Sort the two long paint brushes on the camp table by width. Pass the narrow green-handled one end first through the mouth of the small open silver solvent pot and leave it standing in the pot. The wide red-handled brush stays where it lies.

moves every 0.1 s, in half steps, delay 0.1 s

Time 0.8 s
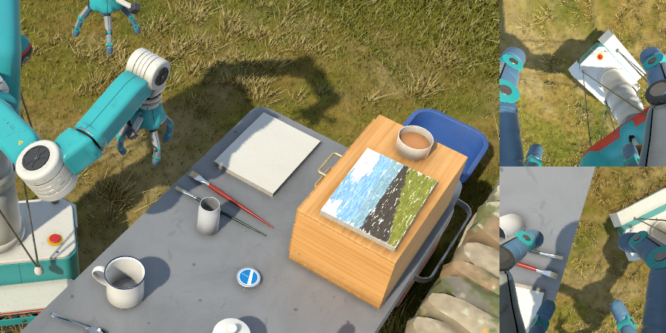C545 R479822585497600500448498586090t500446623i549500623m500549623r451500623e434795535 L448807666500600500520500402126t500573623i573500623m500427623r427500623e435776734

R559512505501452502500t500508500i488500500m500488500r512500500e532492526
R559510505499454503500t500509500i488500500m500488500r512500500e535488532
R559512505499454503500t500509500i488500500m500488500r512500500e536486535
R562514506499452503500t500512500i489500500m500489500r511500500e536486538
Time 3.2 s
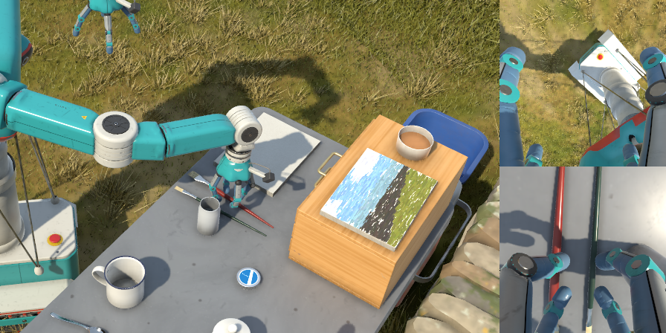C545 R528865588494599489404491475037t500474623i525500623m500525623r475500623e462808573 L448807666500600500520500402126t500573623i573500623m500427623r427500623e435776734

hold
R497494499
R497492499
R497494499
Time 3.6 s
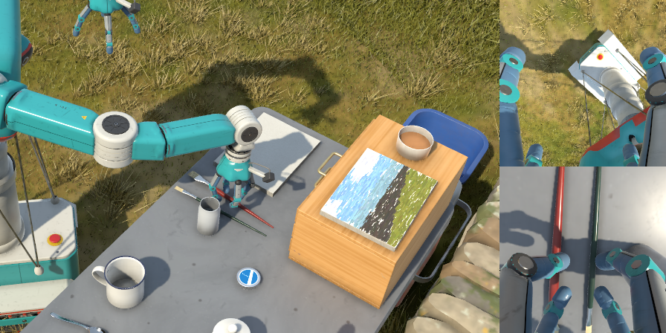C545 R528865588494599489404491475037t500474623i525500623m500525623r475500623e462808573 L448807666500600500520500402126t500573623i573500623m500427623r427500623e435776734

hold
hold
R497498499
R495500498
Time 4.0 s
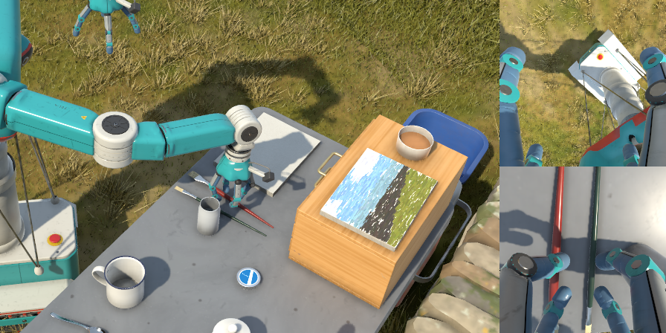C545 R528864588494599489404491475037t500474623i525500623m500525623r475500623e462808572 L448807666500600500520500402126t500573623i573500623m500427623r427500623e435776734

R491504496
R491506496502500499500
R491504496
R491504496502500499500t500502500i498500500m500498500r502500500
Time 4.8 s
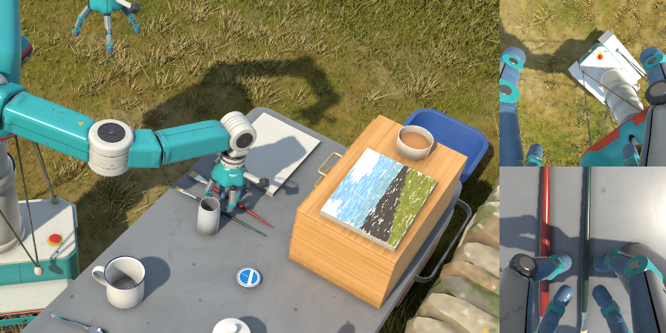C545 R525867586494599491403492476033t500476623i523500623m500523623r477500623e460809568 L448807666500600500520500402126t500573623i573500623m500427623r427500623e435776734

R491504496t500504499i493500498m500493498r507500498
R493506495t500508497i487500495m500487495r513500495
R495508498t500500501i502500501m500502501r498500501
R497508499
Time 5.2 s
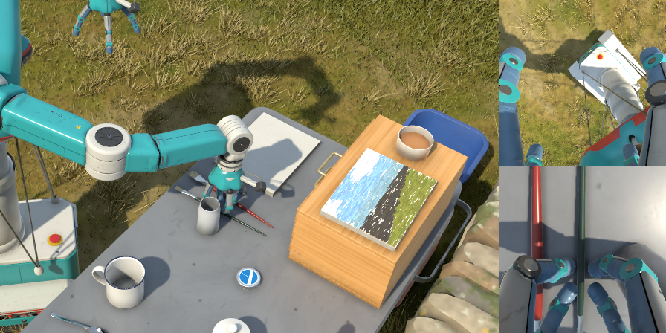C545 R524869585495600491403493476018t500482621i514500620m500514620r486500620e459810565 L448807666500600500520500402126t500573623i573500623m500427623r427500623e435776734

R498508501
R498508501
R498508501t500499500
R499508498
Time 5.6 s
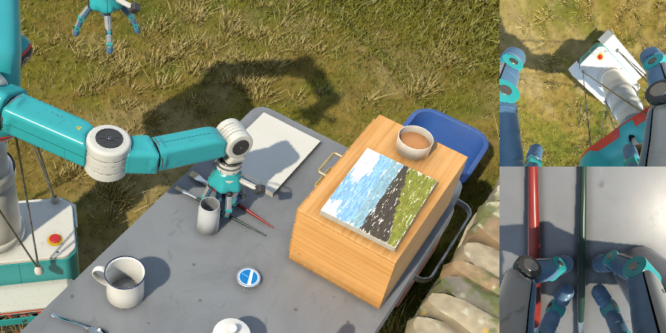C545 R524871586495599491403493476030t500479623i522500623m500522623r478500623e459811565 L448807666500600500520500402126t500573623i573500623m500427623r427500623e435776734

R499508498
R498508501
R498496501
R497496499
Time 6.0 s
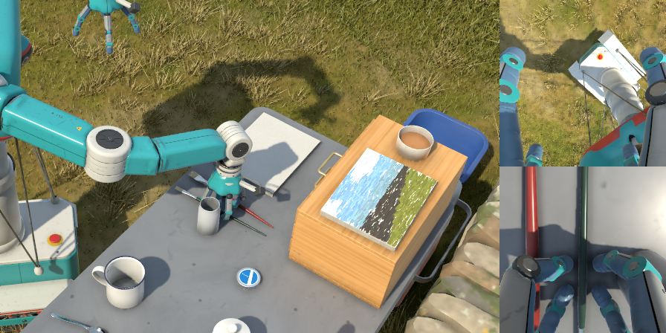C545 R524873586495600491403493476030t500478623i522500623m500522623r478500623e459812566 L448807666500600500520500402126t500573623i573500623m500427623r427500623e435776734

hold
hold
hold
hold
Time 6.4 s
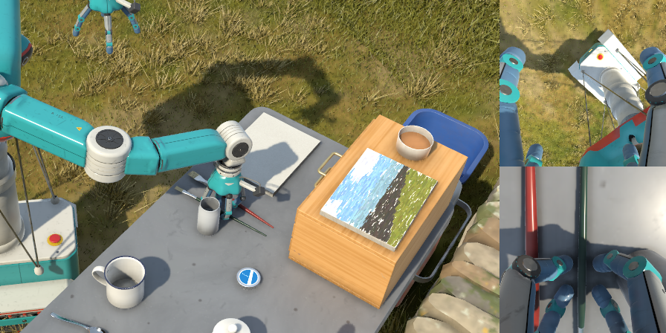C545 R524873585495599491403493476031t500478623i522500623m500522623r478500623e459812565 L448807666500600500520500402126t500573623i573500623m500427623r427500623e435776734

Rt500501500i499500500m500499500r501500500
Rt500505500i495500500m500495500r505500500
hold
Rt500505500i495500500m500495500r505500500
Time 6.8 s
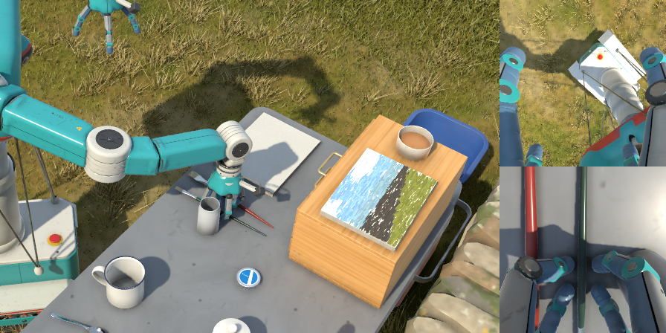C545 R524873585495599491403493476025t500481623i520500623m500520623r480500623e459812565 L448807666500600500520500402126t500573623i573500623m500427623r427500623e435776734

Rt500505500i495500500m500495500r505500500
Rt500505500i495500500m500495500r505500500
Rt500505500i495500500m500495500r505500500
Rt500505500i495500500m500495500r505500500
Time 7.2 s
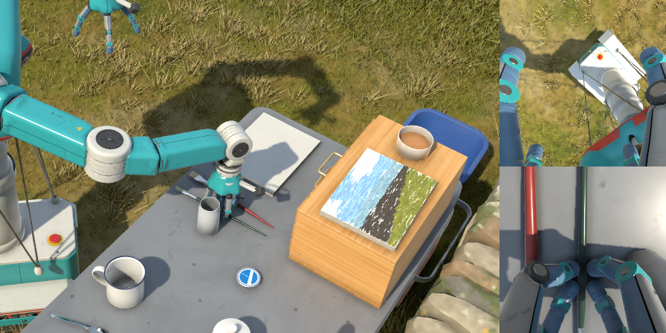C545 R524873585495599491403493476014t500487623i514500623m500514623r486500623e459812565 L448807666500600500520500402126t500573623i573500623m500427623r427500623e435776734

Rt500505500i495500500m500495500r505500500
R498498501t500500499m500499500r506500500
Rt500503497i493500496m500493496r506500496
Rt500505496i491500494m500490494r508500494
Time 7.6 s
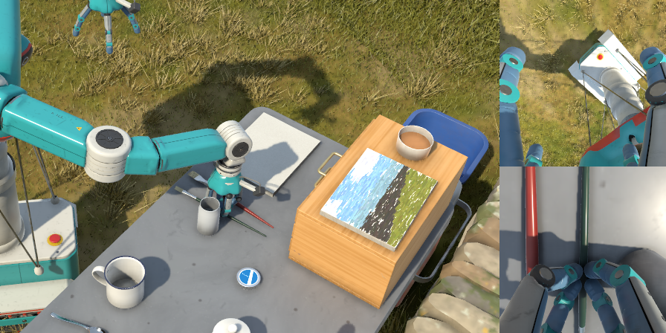C545 R524873586495599491403493476008t500490623i511500624m500512624r490500624e459812565 L448807666500600500520500402126t500573623i573500623m500427623r427500623e435776734

Rt500505498i492500495m500492495
Rt500505498i491500495m500491495r509500495
Rt500506497i490500494m500489494r510500494
Rt500507497i488500494m500488494r512500494
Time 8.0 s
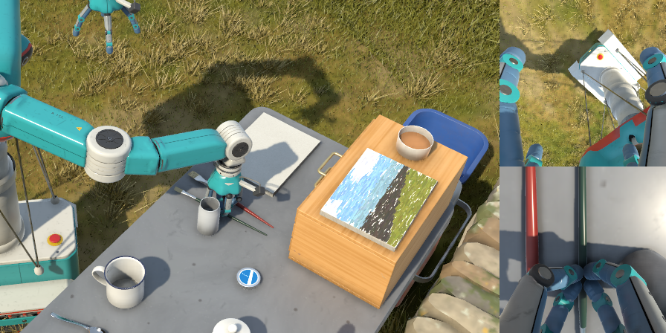C545 R524873586495599491403493476006t500491622i510500623m500511623r490500623e459812566 L448807666500600500520500402126t500573623i573500623m500427623r427500623e435776734

Rt500508496i487500493m500487493r513500493
Ri486500492m500485492r514500492
R500488500t500509495i485500491m500484491r515500491
R500472500t500510494i483500490m500483490r517500490
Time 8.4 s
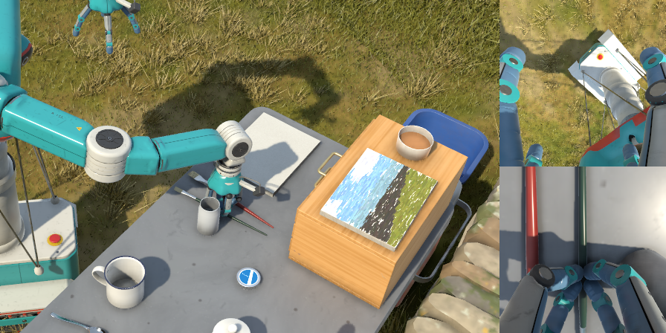C545 R524873586495599491403493476006t500492622i510500623m500511623r490500623e459812565 L448807666500600500520500402126t500573623i573500623m500427623r427500623e435776734

R500448500499502498500t500511494i482500489m500482489r518500489
R499430503497502495500t500512493i481500488m500481488r519500488
R499414503491502491500
R499402498484504486500
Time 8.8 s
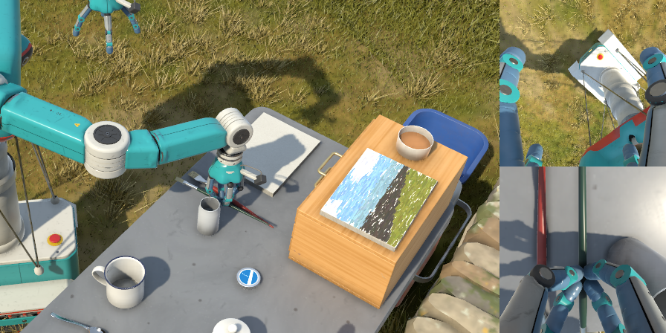C545 R524862586497599490403495477005t500492622i510500623m500511623r490500623e459808564 L448807666500600500520500402126t500573623i573500623m500427623r427500623e435776734

R498396496478506480500
R496396493477506478500
R494400489476506476500
R494408488478508475500
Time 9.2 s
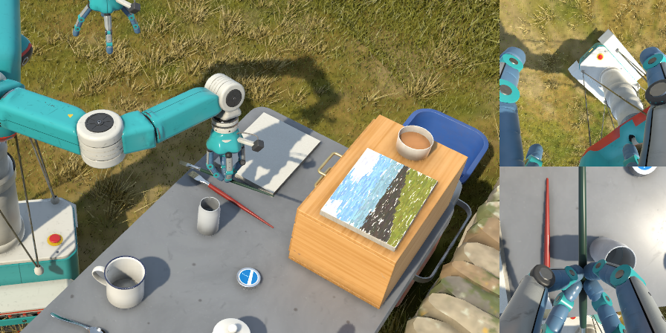C545 R524843585509597476402505480005t500492622i510500623m500510623r490500623e457797561 L448807666500600500520500402126t500573623i573500623m500427623r427500623e435776734

R493418486477508474500
R493426483477506474500
R492438480475506474500
R491446478477506474500
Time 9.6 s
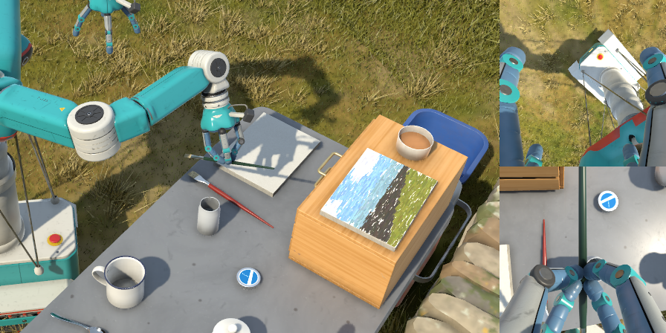C545 R524823581528586458404523483005t500492622i510500623m500510623r490500623e454789558 L448807666500600500520500402126t500573623i573500623m500427623r427500623e435776734

R490456480479504473500
R491464478477504474500
R491472478477504474500
R491478478479504473500
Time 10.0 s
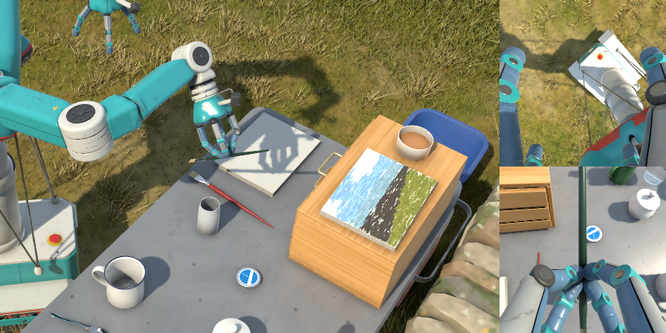C545 R522815575542571443410539482005t500492622i510500623m500510623r490500623e451785554 L448807666500600500520500402126t500573623i573500623m500427623r427500623e435776734

R490486480478504471500
R490492480480504470500
R493498481480504470500
R493502483481504472500
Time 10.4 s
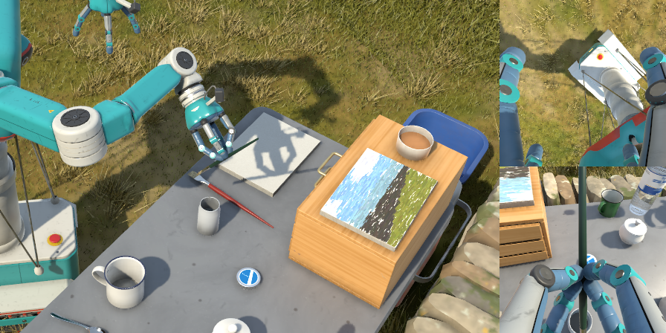C545 R521812571554550432420555477005t500492622i510500623m500510623r490500623e448786550 L448807666500600500520500402126t500573623i573500623m500427623r427500623e435776734

R493504490482502473500e497506495
R495506494483500475500e500500500
R495506496485500481500e502496504
R496506497490500485500
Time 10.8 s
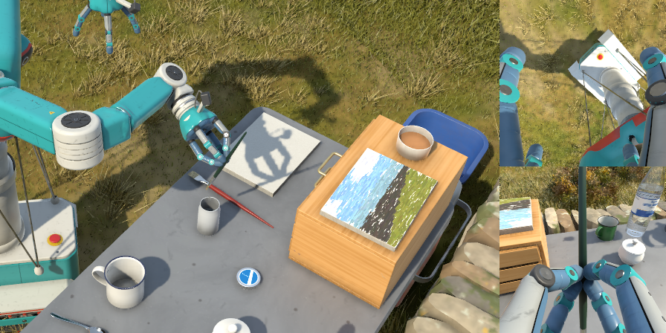C545 R520813568561530426431566470005t500492622i510500623m500510623r490500623e447787549 L448807666500600500520500402126t500573623i573500623m500427623r427500623e435776734

R497504499495500491500e502496504
R497500499498500496500
hold
hold
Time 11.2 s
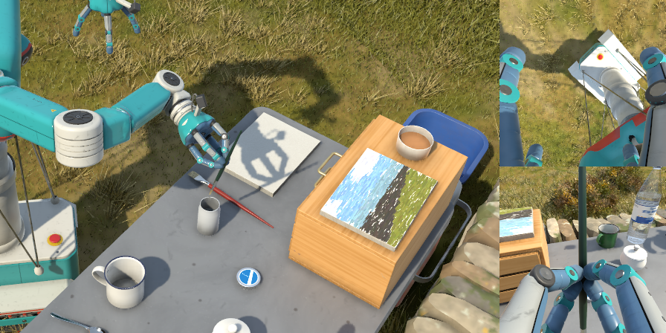C545 R520814568562523425435569468005t500492622i510500623m500510623r490500623e448786549 L448807666500600500520500402126t500573623i573500623m500427623r427500623e435776734

hold
hold
R501514497e501498502
R502534495503500501500e506500508
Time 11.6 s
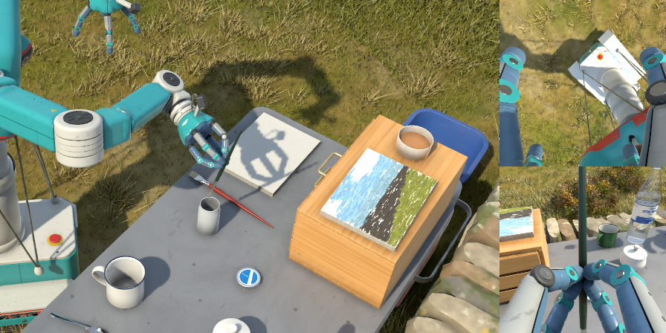C545 R520814568562524425435569468005t500492622i510500623m500510623r490500623e448786549 L448807666500600500520500402126t500573623i573500623m500427623r427500623e435776734

R500552496e507498510
R496560497e511504512
R495566503501500502500e514514513
R494564505e519516519
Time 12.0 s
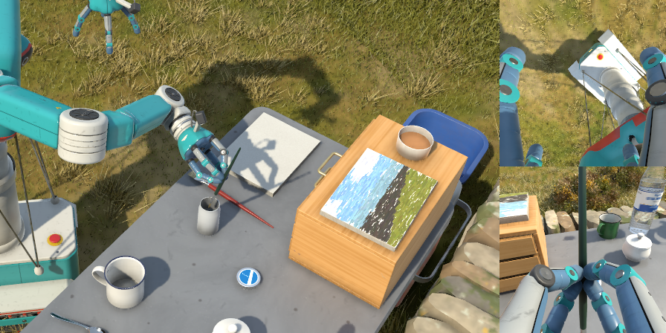C545 R520827567562525425435569468005t500492622i510500623m500510623r490500623e449786551 L448807666500600500520500402126t500573623i573500623m500427623r427500623e435776734

R490560507e517508520
R491550509502500499500e516502521
R492540506e514508518
R494524505e510502515
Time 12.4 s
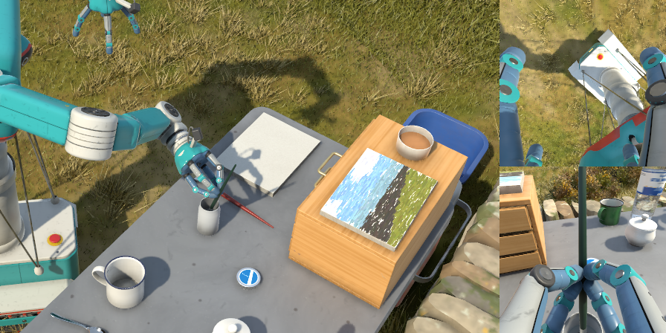C545 R519840569562525426435569469005t500492622i510500623m500510623r490500623e453789556 L448807666500600500520500402126t500573623i573500623m500427623r427500623e435776734

R495512503e507504510
R496502502
hold
hold
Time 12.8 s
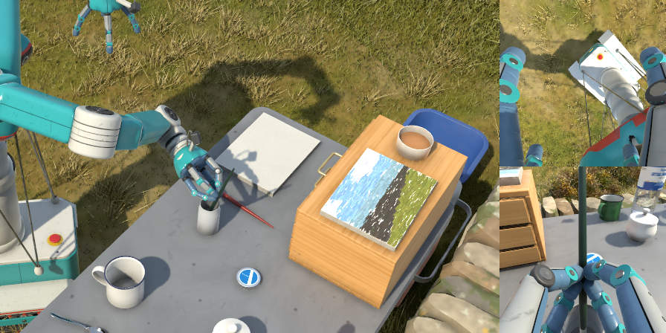C545 R519842570562525426435569469005t500492622i510500623m500510623r490500623e454789558 L448806666500600500520500402126t500573623i573500623m500427623r427500623e435776734

Rt500511493i482500488
Rt500506495i488500492m500488492r512500492
Rt500497499i499500497m500499497r500500497
Rt500490501i508500500m500508500r492500500
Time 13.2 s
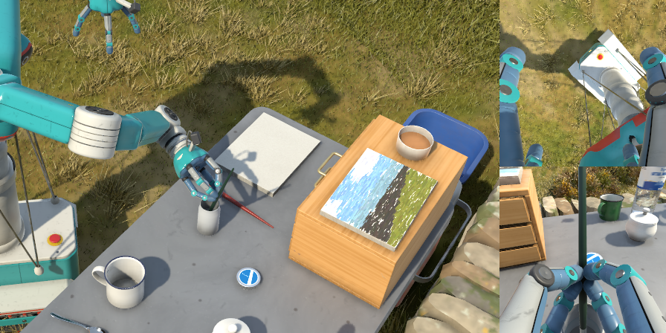C545 R519842570562525426434569469005t500491622i510500622m500510623r490500622e454789558 L448807666500600500520500402126t500573623i573500623m500427623r427500623e435776734

Rt500489502i509500501m500509501r491500501
Rm500508502r492500502
Rt500497501i504500501m500504501r496500501
Rm500501500
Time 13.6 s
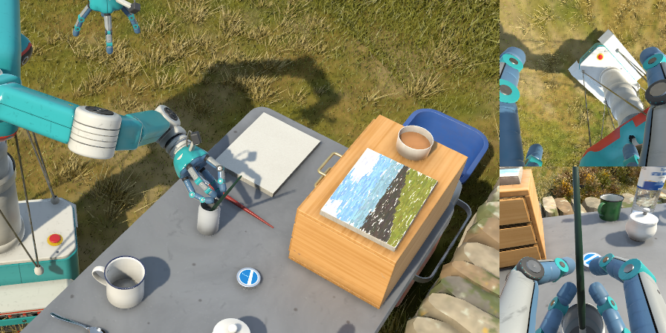C545 R519842570562525426434569469024t500481623i518500623m500518623r482500623e454789558 L448807666500600500520500402126t500573623i573500623m500427623r427500623e435776734

R496496502t500496500i505500500m500504500r496500500
R487488514t500488500i513500500m500512500r488500500e503486510
R476478528t500481500i520500500m500520500r480500500e507474521
R467464540e507458530
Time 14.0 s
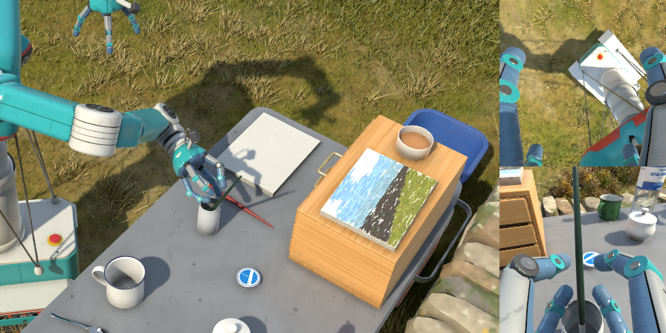C545 R517841572562525426435569469040t500473624i526500623m500526623r474500623e454788558 L448807666500600500520500402126t500573623i573500623m500427623r427500623e435776734

R462456544e505448536
R462446544e501448531
R467444540e497456524
R474446532e493456522
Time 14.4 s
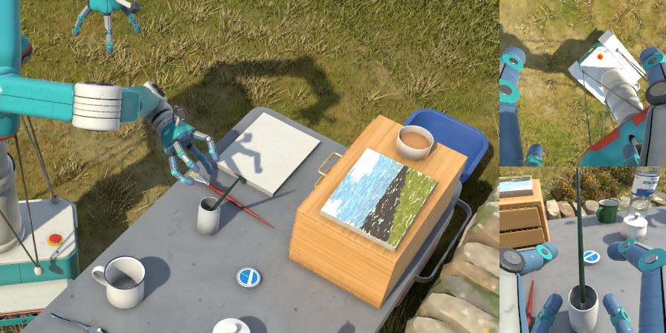C545 R509832581562525426435569469065t500461624i539500623m500539623r461500623e455778565 L448807666500600500520500402126t500573623i573500623m500427623r427500623e435776734

R480456522e493460522
R489474513
hold
hold
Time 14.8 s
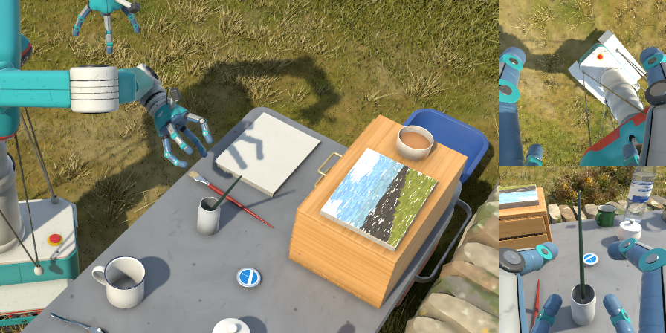C545 R506825585562526426435569469065t500461624i540500623m500539623r460500623e454770568 L448807667500600500520500402126t500573623i573500623m500427623r427500623e435776734

hold
R497494499
hold
hold
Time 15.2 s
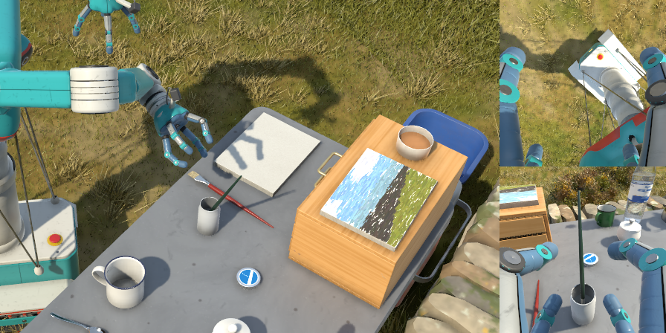C545 R506825585562526426434569469065t500461624i540500623m500539623r460500623e454770568 L448807666500600500520500402126t500573623i573500623m500427623r427500623e435776734

hold
R498496501
hold
hold
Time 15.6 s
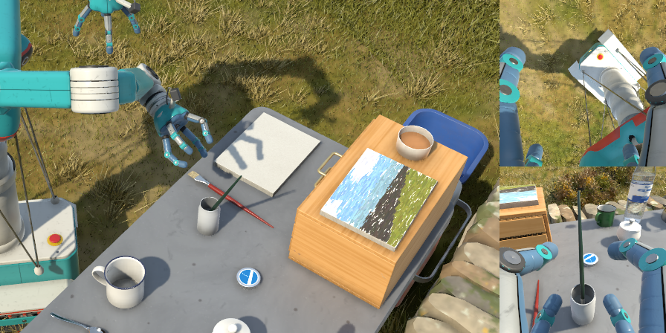C545 R506825585562526426434569469065t500461624i540500623m500539623r460500623e454770568 L448807666500600500520500402126t500573623i573500623m500427623r427500623e435776734

hold
hold
hold
hold
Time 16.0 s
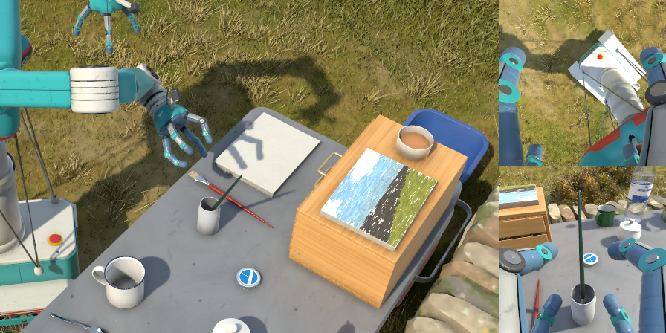C545 R506825585562526426435569469065t500461624i540500623m500539623r460500623e454770568 L448807666500600500520500402126t500573623i573500623m500427623r427500623e435776734

done
